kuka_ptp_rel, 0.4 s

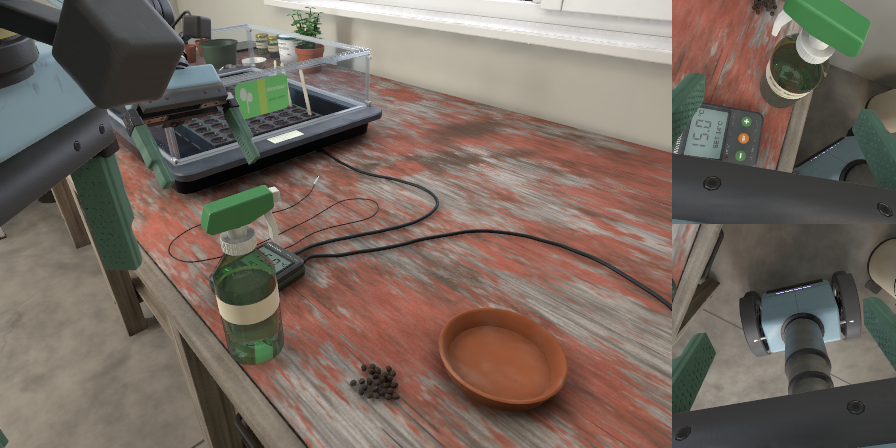R joints 92 13 -73 92 -88 108 -101, 421 -12 301, 0 0 -100, 0 -100 0, 110. L joints 37 102 -47 130 106 -35 -14, 370 331 226, 49 -48 -73, -63 -78 9, 110. Torso joints 281. Camera 578 -163 458, -9 84 -54, 100 9 -3

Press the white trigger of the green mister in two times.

L: PTP_REL {A1 3.39, A2 -3.74, A3 -9.38, A4 -2.89, A5 14.79, A6 8.93, A7 -27.85}
